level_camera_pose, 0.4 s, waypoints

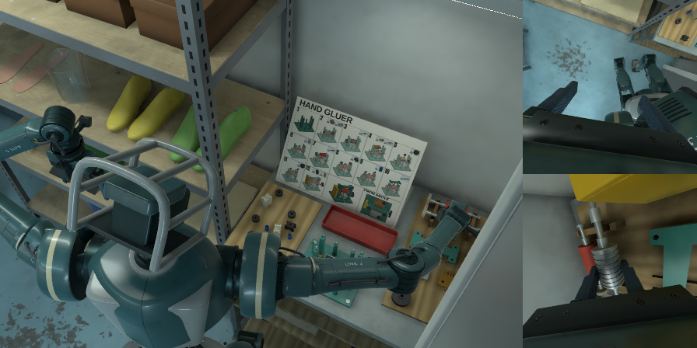R 544 1360 880, 27 82 51, -36 57 -74, 39. L -437 989 752, 0 100 0, 90 0 -43, 110. Base. Camera 1421, -2 79 62, 100 2 0
R636840470527582551464557426039 L391747438500600500590500457110 B500500500

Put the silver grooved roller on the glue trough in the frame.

R635808468515594531459535416029
